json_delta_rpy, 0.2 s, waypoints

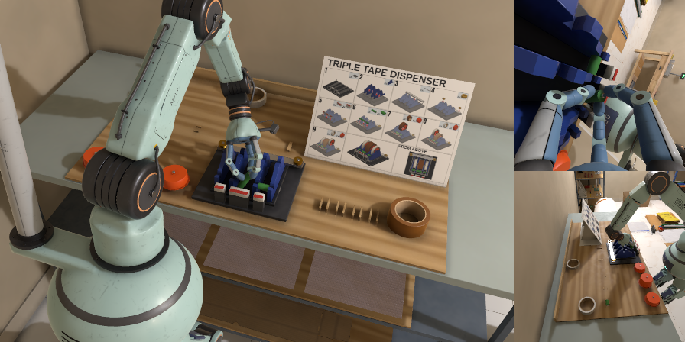R 308 -148 97, -65 -39 -66, -74 10 67, 17, tips 0 -16 146, 14 8 146, -15 8 146. Base. Camera -612 -445 1035, 69 21 -69, 32 -95 3

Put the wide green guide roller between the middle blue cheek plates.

{"arm": {"position": {"x": 2.2, "y": 0.5, "z": 5.0}, "rotation": {"roll": 0.0, "pitch": 0.0, "yaw": -0.5}, "grip": 0.01, "thumb": {"thumb_x": 0.0, "thumb_y": 5.8, "thumb_z": -2.8}, "index": {"index_x": -4.1, "index_y": -3.0, "index_z": -2.0}, "middle": {"middle_x": 5.6, "middle_y": -5.2, "middle_z": -3.1}}}
